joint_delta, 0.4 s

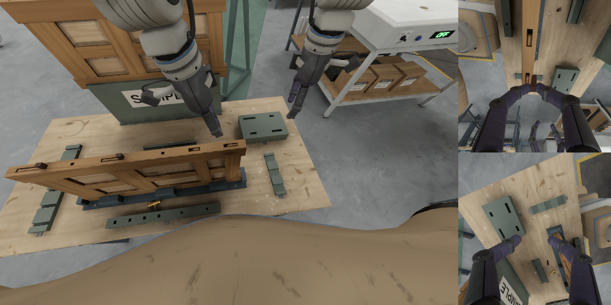R joints 134 25 -120 107 -69 34 10, 376 -218 310, 0 1 -100, -93 36 0, 45, tips 0 -31 146, 0 30 146. L joints 125 5 -94 104 -64 27 28, 314 -11 335, 4 -25 -97, 99 14 0, 3, tips 0 8 145, 0 -12 146. Torso joints 518. Base. Camera 86 -10 610, 49 -6 -87, -13 -99 0

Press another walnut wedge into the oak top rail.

R500500500499500500499501t500499500i500501500 L504484504490505511477497t500476486i500539474 B500500500
